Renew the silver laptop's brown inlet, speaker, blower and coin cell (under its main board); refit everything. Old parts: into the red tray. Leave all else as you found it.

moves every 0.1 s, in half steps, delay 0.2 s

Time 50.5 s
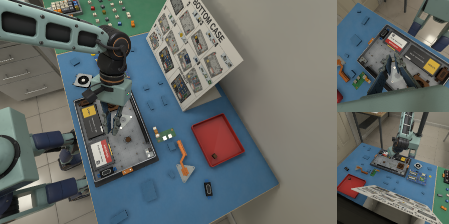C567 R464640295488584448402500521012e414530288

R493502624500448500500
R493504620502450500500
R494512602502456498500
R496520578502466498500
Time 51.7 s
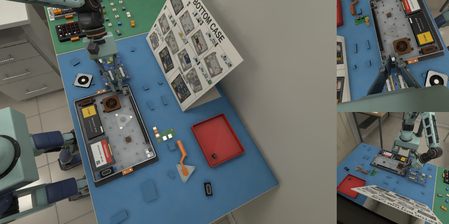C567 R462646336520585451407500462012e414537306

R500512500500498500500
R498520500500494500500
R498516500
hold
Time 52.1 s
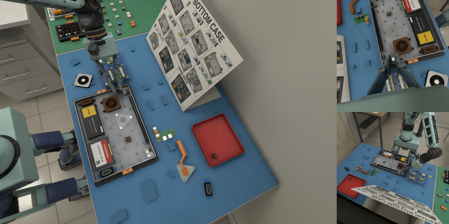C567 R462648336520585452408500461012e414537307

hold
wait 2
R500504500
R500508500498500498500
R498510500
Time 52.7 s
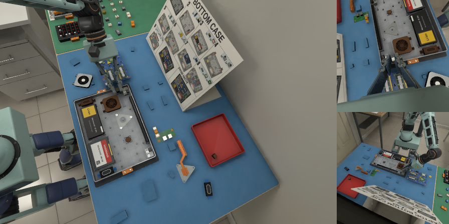C567 R462649336521585452408500460012e414538307

R498508500
hold
hold
hold
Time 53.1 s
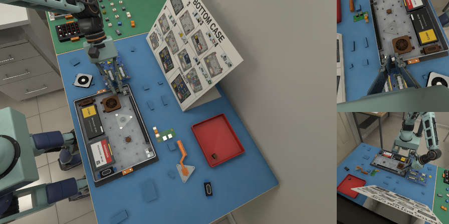C567 R462651336522585451408501460012e414538308

R500502500500500500514
R500502500500500500504
R500500500
R502492498
R502486498
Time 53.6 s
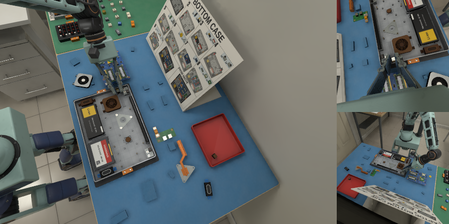C567 R462651336522585451408501460016e414538308

R500484500
R500486502
hold
hold
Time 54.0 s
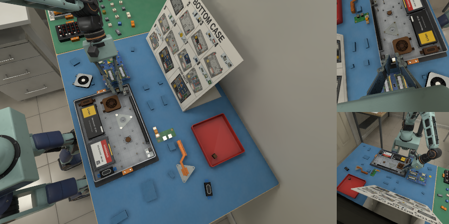C567 R462648336522585451408500460017e413538307

hold
R498494498500500500533
R494486497
R485480494
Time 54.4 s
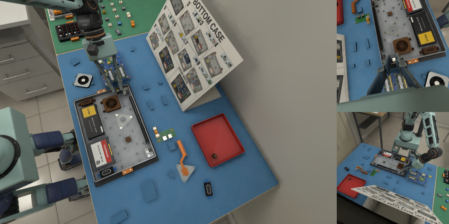C567 R462647336522585451408500460017e413537307

R471480489
R447482480500502502500
R422486470
R407494463500502500500
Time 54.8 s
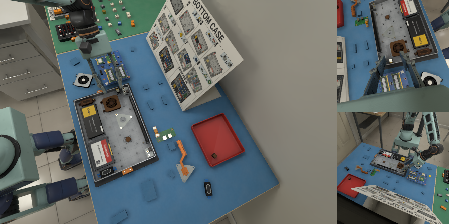C567 R457643334522585452408501460050e410535304

R403504461500504500500
R422516468
R443524477
R469526489
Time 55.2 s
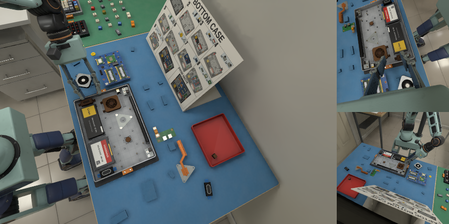C567 R437643326521585452408501462050e400528297

R490520496
R500512500
R500504500500502502500
hold
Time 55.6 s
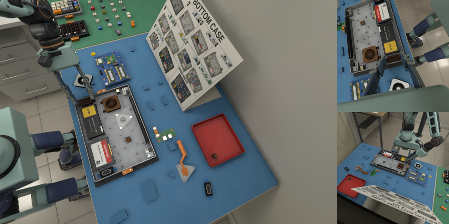C567 R432648324520585451407500462050e398527297

hold
hold
R502502500
R504506501
R502510500
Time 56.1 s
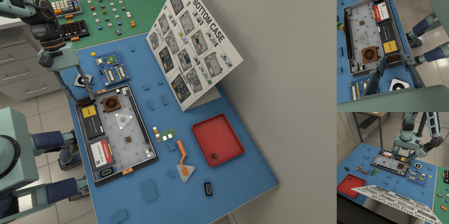C567 R432648324519585451407500463050e399528298

R500512500
R500510500
R500508500
hold
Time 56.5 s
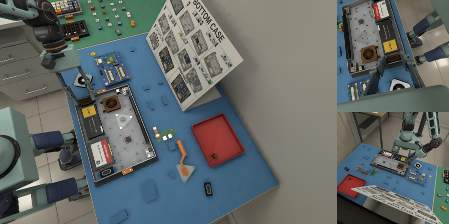C567 R432650324519585451407500463050e400528299

hold
hold
R500500500500500500490
hold
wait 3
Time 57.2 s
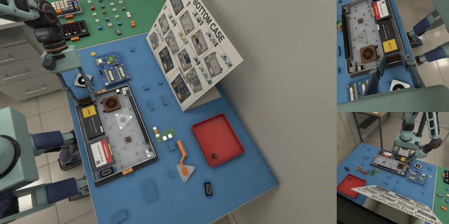C567 R432651324519585451407500463050e400529299

hold
hold
R500500500500500500495
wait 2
R500494498
R498486498
R498478500
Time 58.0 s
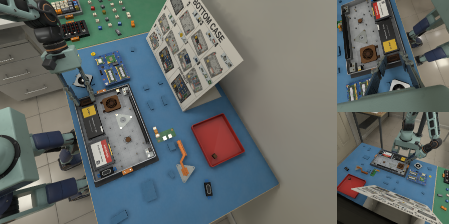C567 R432651324519585451407500463043e400529300

R502472498498504502500
R517462495498520500500
R538458490500542500500
R559468485500564500500
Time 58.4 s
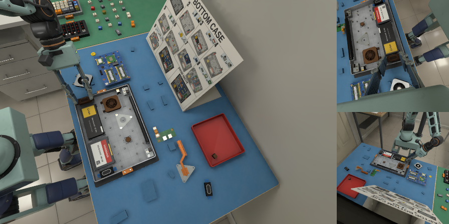C567 R432646324519585450407499464043e398527297

R576484481500576500500
R582494478500580500500
R585498477498582500500
R586502479498584500500
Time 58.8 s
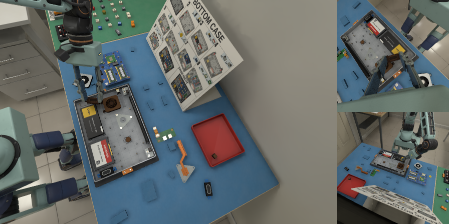C567 R446639321492585448401499514043e407530298

R584502481500582500500
R584500479500582498500
R584500479500580498500
R584502481500580498500
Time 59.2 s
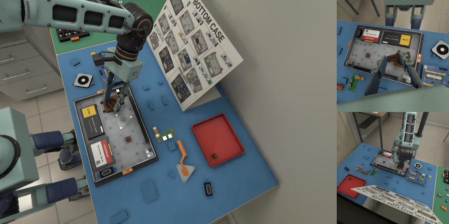C567 R465639316461584462429499571043e424540299

R584502481500582498500
R584502481500582498500
R586500481500582498500
R588500481500584500500
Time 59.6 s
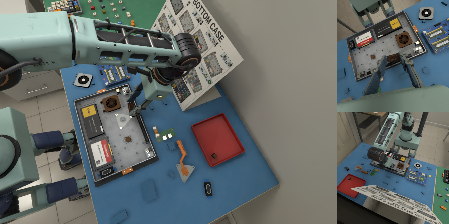C567 R484639312447585491484500599043e439551294

R586502483500582498500
R586502483500582498500
R588500483500582498500
R592500482500584498500
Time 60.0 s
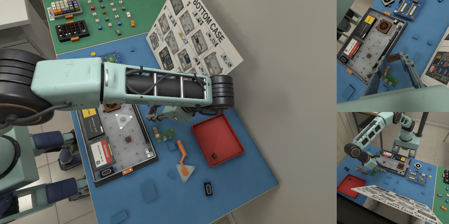C567 R502639308452585523544501590043e450561284

R590500484500584498500
R590500484501584496500
R588500481501584496500
R590500482500584498500
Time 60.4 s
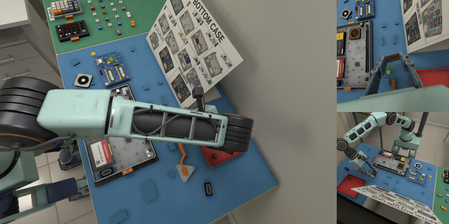C567 R522639303475585546589502546043e453564275

R592498480500586498500
R590500482498584498500
R590500484498584498500
R592504482498584498500
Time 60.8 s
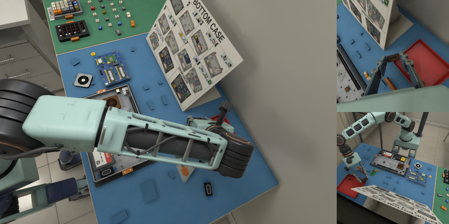C567 R542640298507585552599502484043e452561272

R586508481498582498500
R569516484498568498500
R550520492498550498500
R525520496498526498500
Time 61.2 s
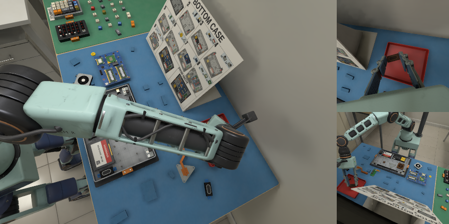C567 R561641294535585538572501431043e451561278

R508518499
R500510500
hold
hold
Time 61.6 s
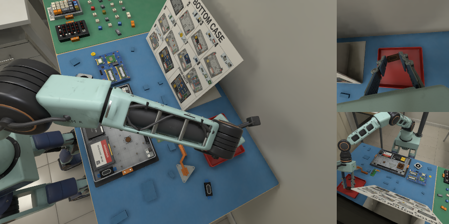C567 R565645292542585531559500420043e451563282

hold
R500516500
R500530500
R502536500
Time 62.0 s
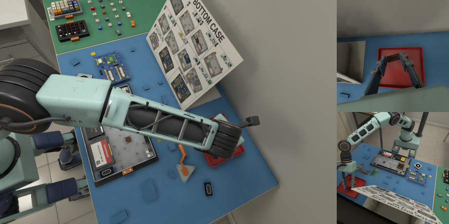C567 R565645293542585531560500420043e451563282

R500528500500500498500
R500522500
R500516500
hold
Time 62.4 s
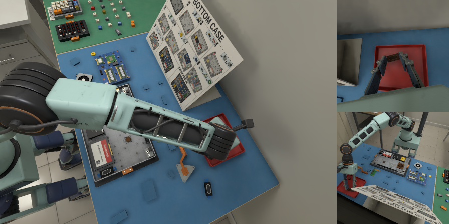C567 R565651293542585531560500420043e453565282

hold
hold
R500502500500500500500
hold
hold
hold
R500500500
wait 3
R500500500500500500515
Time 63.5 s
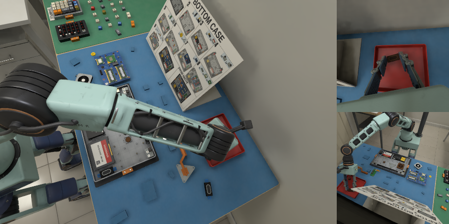C567 R565653293543585532560500420043e453565282

R500502500500500500510
R500504500
R500504500
hold
hold
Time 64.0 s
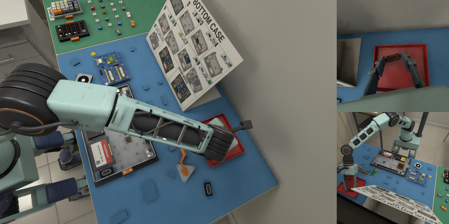C567 R565653293543585532560500420053e453565282

R500496500
R500478500
R499460496500502500500
R490454474500510502500
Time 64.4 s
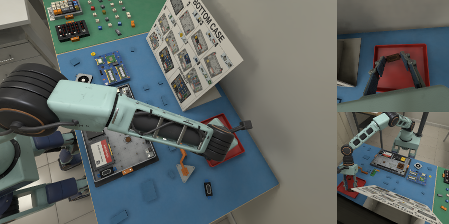C567 R565653293543585532560500420053e453565282

R478460446500518502500
R469472414500526500500
R462486393500532500500
R456496380500536500500
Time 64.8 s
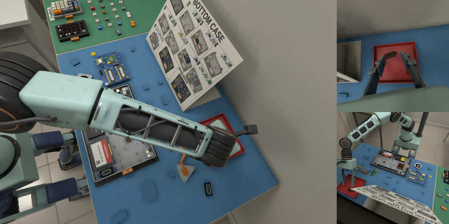C567 R562643285545585527552500414053e449558281

R454500379500536500500
R457502384500534502500
R459506386500532502500
R464518403500530502500
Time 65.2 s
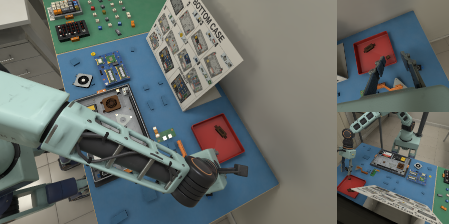C567 R552643259552584515527500404053e441548277

R474530431498524502500
R487530464498512502500
R496524487
R498514500
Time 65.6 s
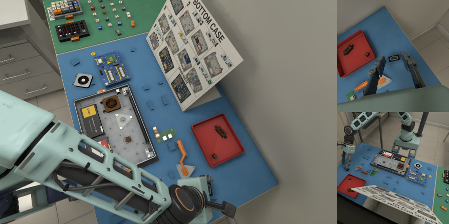C567 R545647240553585504508500400053e439546273

R500506502
hold
hold
hold
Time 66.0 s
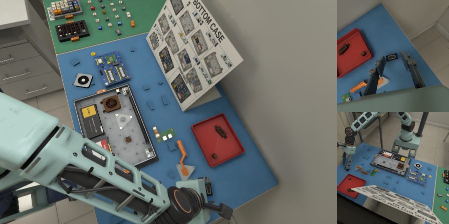C567 R545649240553585504507500400053e440546272

R507502507
R512506512500500498500
R509516509
R502522502
R500518500
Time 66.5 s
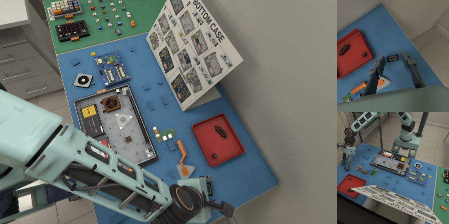C567 R546650241553585504508500400053e441547273

R500510500
R500504500
hold
hold
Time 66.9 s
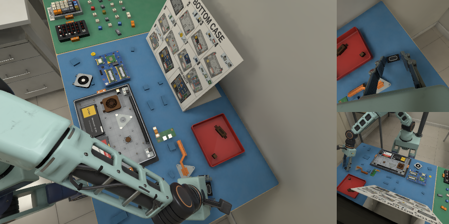C567 R547653242553585504507500400053e442548272

hold
R500500500500500500486
hold
hold
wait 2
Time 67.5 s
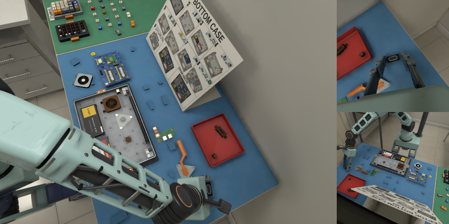C567 R547654241553585504507500400046e442549272

hold
R500500500500500500495
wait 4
R500482500
R498462502
R484446512500490500500
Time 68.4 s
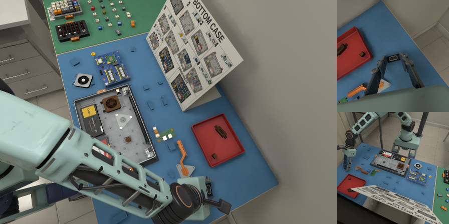C567 R547654241553585504507500400043e442549272

R463448527500476500500
R434460544500464500500
R412478561500456502500
R400490571502452502500
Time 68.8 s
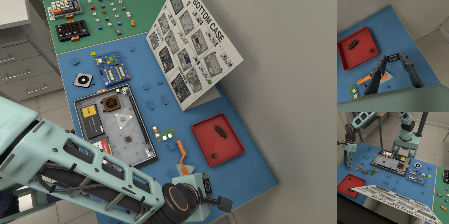C567 R541643245553584510519499402043e436543272

R395498575502450502500
R395500575502450500500
R393500574502450502500
R394502572500450502500
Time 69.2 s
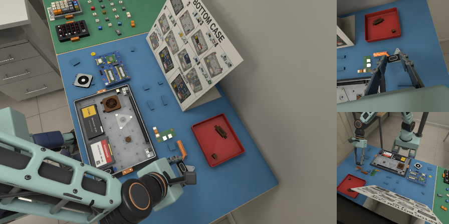C567 R519641261546584527552499415043e422532269

R395502575500450502500
R393502574502448502500
R396502573502450502500
R398502571500452502500
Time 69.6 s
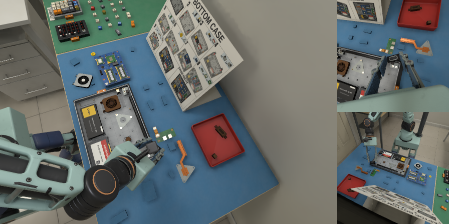C567 R499641275535584540576499435043e409526268

R393500574500450502500
R396500573500450502500
R396500571500450502500
R396500571502450502500
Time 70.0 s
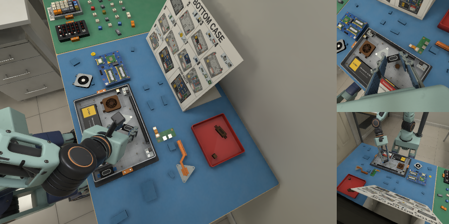C567 R474641293516585551596499472043e399523268

R393502574502450502500
R396504573500452502500
R398504569500452502500
R416512556500460502500
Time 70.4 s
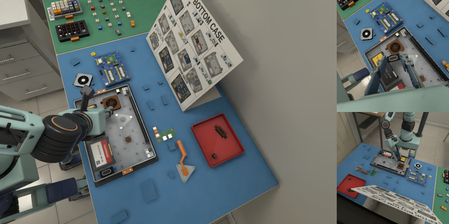C567 R451641309496585553600500509043e391521269

R436520545502468502500
R464524525502482500500
R489520508
R500512500
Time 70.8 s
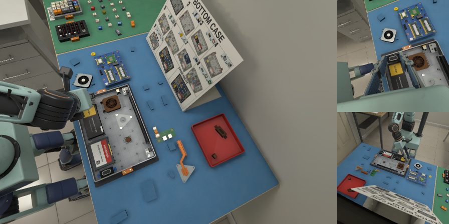C567 R435643320482585550594500534043e389520271

hold
hold
hold
hold
R500516500498500502500
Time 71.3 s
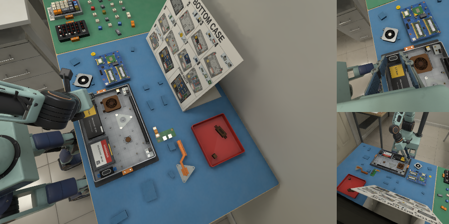C567 R434646321481584550593500537043e391521272

R498530498
R500526498
R500512498500500500500
R500504500
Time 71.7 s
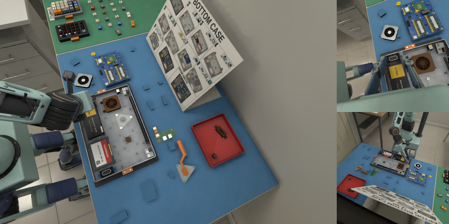C567 R433650321480585549593501537043e394521273

hold
hold
R500502500500500502514
R500500500500500502506
hold
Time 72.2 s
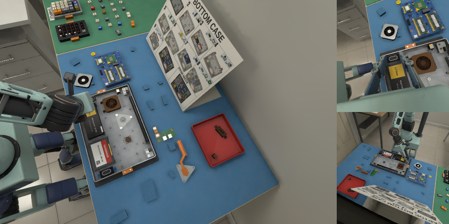C567 R433651320480585549593501537043e395522274

hold
hold
R500498500
R500494500
R500492500
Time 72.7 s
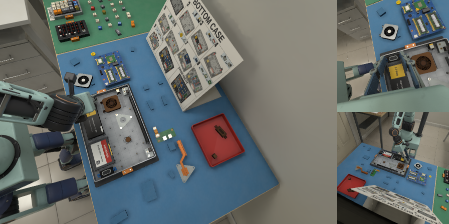C567 R433651320479585549593502537049e396522274

R500488500
R500484500
R500486500
R500494500
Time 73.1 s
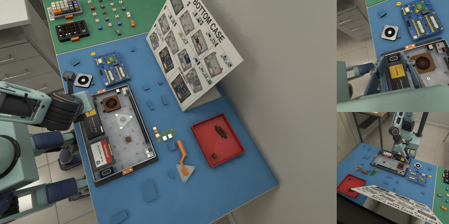C567 R433649320479585549593502537049e394521273

hold
hold
R500492500500500500521
R504484501
R520478499
